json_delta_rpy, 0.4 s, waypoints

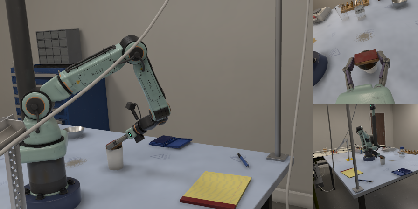R 206 210 839, -70 50 -52, 58 81 0, 61. Camera 141 -987 1211, 18 96 -20, 98 -19 -6

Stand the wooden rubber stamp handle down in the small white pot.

{"arm": {"grip": 0.89}}
